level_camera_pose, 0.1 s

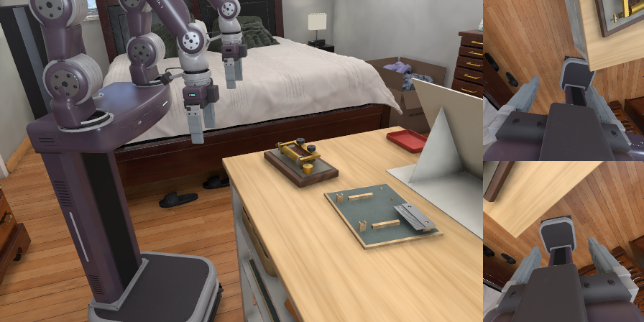R -120 320 819, 0 100 0, -21 0 -98, 94. L -43 279 1150, 0 100 0, -22 0 -98, 94. Base. Camera 505, -3 45 89, 100 7 0
R470580455500600500479500402094 L489570537500600500478500402094 B500500500

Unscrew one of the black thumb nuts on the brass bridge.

R470580454500600500479500402094 B500507494
